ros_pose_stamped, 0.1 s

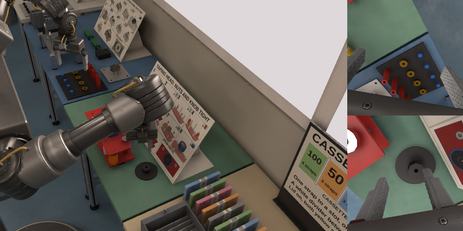R 485 -105 105, -1 0 -100, 94 -34 0, 50. L 384 352 232, 0 0 -100, -72 69 0, 110. Camera 105 -903 1064, 40 63 -66, 87 -49 6
right_pose: {position: {x: 0.4851, y: -0.1047, z: 0.1046}, orientation: {x: -0.819, y: -0.574, z: 0.002, w: 0.001}}
right_gripper: {position: 0.0504}
left_pose: {position: {x: 0.3842, y: 0.3524, z: 0.2317}, orientation: {x: -0.392, y: 0.920, z: 0.001, w: 0.001}}
left_gripper: {position: 0.1100}

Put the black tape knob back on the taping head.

right_pose: {position: {x: 0.4940, y: -0.1300, z: 0.0744}, orientation: {x: -0.771, y: -0.637, z: 0.001, w: 0.000}}
left_pose: {position: {x: 0.3843, y: 0.3523, z: 0.2316}, orientation: {x: -0.392, y: 0.920, z: 0.001, w: 0.001}}
